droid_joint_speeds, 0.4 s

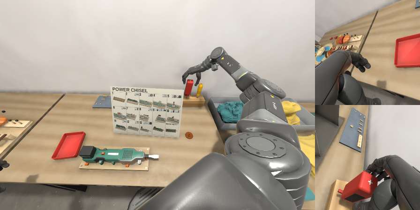R joints 59 71 -46 57 -70 77 118, 471 -558 207, 3 4 -100, 75 66 5, 61, tips 15 9 124, 21 85 126, 4 85 126, -13 85 122, -28 88 109. L joints 107 89 -114 131 48 -60 63, 397 368 203, 10 2 -99, -98 -15 -10, 66, tips 15 -6 124, 24 -87 126, 6 -87 125, -10 -40 66, -22 -40 59. Torso joints 396. Base. Head -31 46. Camera 59 -43 630, 59 -36 -72, -52 -85 0

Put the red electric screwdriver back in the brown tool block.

[0.23, 0.03, 0.03, 0.05, -0.10, 0.21, 0.16, 0.29, 0.000, -0.005, 0.000, 0.000, 0.006, 0.000, 0.000, 0.006, 0.000, 0.000, 0.006, 0.000, 0.000, 0.008, -0.001, 0.00, 0.00, 0.00, 0.00, 0.00, 0.00, 0.00, 0.31, 0.000, 0.000, 0.000, 0.000, 0.000, 0.000, 0.000, 0.000, 0.000, 0.000, 0.000, 0.000, 0.000, 0.000, 0.000, 0.000, 0.000, 0.000, 0.000, 0.00, 0.00]
